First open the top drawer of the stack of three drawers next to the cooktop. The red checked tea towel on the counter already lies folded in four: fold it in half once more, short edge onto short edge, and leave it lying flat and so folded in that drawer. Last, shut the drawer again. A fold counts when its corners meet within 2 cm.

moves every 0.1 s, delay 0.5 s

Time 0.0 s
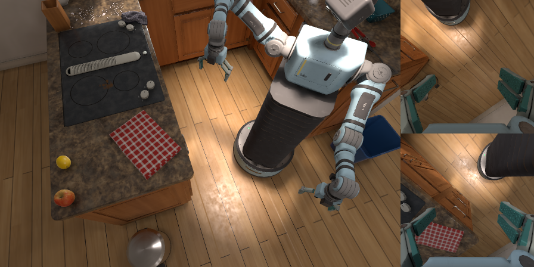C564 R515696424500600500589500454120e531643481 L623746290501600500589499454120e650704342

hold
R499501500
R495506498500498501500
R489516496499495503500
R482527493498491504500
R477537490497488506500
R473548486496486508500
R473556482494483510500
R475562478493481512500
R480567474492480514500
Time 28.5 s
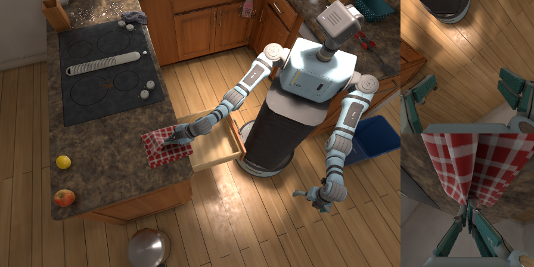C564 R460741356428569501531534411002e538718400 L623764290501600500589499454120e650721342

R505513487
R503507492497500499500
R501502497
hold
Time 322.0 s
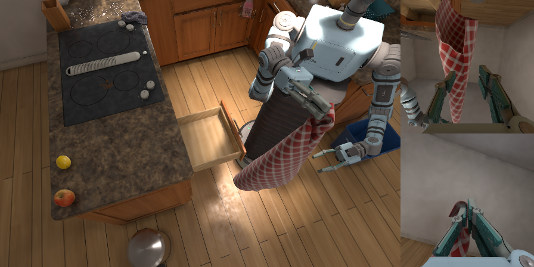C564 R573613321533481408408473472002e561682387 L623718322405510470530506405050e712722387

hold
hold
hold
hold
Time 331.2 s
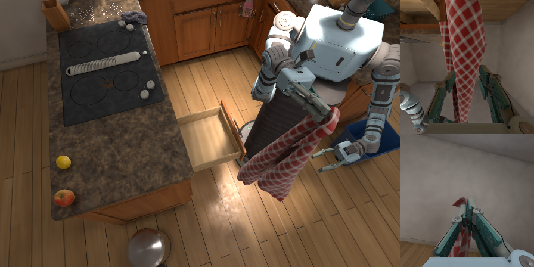C564 R573613320530482406406480473002e563681387 L623717323406509468532500405050e712723388

hold
hold
hold
hold
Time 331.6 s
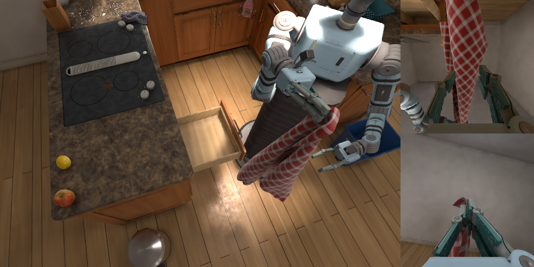C564 R573613320530482406406480473002e563681387 L623717323406509468532500405050e712723388

hold
hold
hold
hold
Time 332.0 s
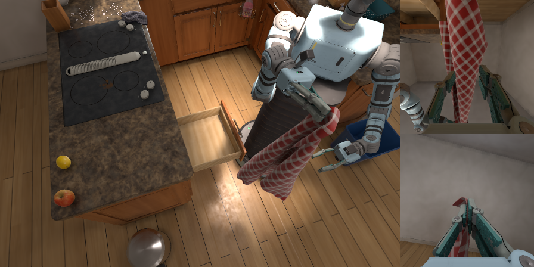C564 R573613320530482406406480473002e563681387 L623717323406509468532500405050e712723388

hold
hold
hold
hold
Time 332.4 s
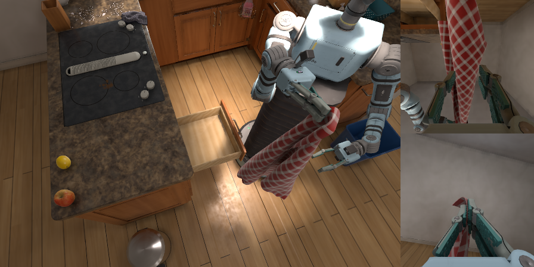C564 R573613320530482406406480473002e563681387 L623717323406509468532500405050e712723388

hold
hold
hold
hold
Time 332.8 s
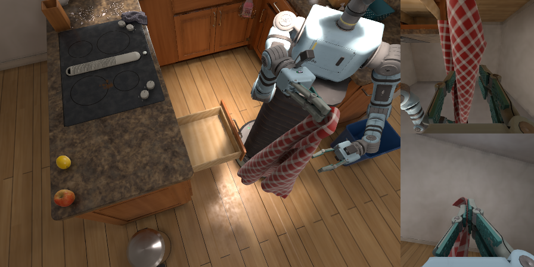C564 R573613320530482406406480473002e563681387 L623717323406509468532500405050e712723388

hold
hold
hold
hold
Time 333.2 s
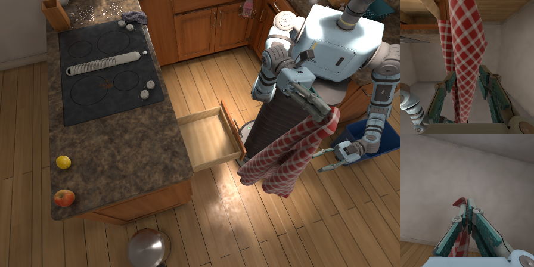C564 R573613320530482406406480473002e563681387 L623717323406509468532500405050e712723388

hold
hold
hold
hold
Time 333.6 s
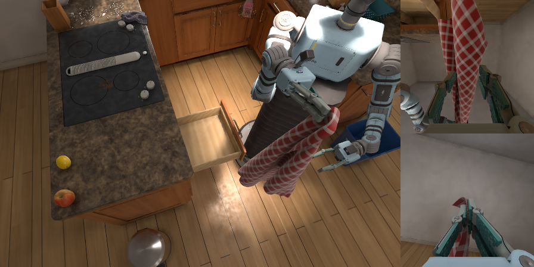C564 R573613320530482406406480473002e563681387 L623717323406509468532500405050e712723388

hold
R502500507499494501500 L504500498500504500500
R505500515499487501500 L509501494500508500500
R506500521499483501500 L511501490500511500500
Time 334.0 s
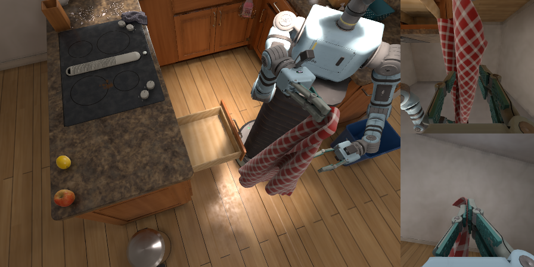C564 R573613320530482406406480473002e563681387 L623717323406509468532500405050e712723388

R506500523499481501500 L512500488500512500500
R507499524499479501500 L512500488500512500500
R507499524499479501500 L512500488500511500500
R508499523499479502500 L512500489500511500500
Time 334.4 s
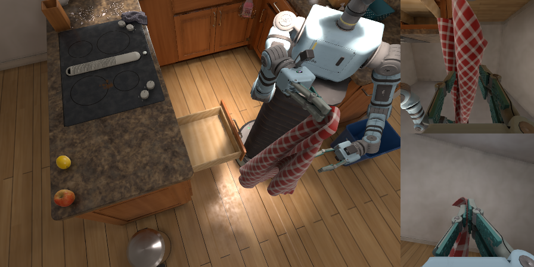C564 R573613321533482407407480471002e562682387 L624718322405509470530500405049e713722387

R508499523499480502500 L513500489500511499500
R507499521499482501500 L512500490500510499500
R505500517499485501500 L509500492500509500500
R503500510499490501500 L504500496
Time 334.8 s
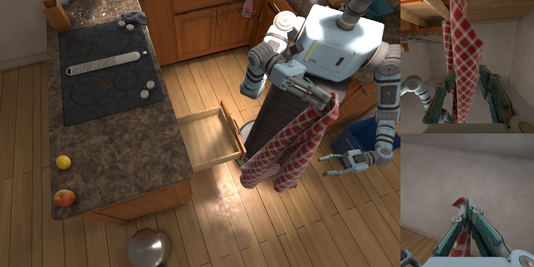C564 R576613330555481419417478448002e551681392 L629718318401509487513500401050e715718377

R501499505500496500500
L499501500500500499500
hold
L500500501
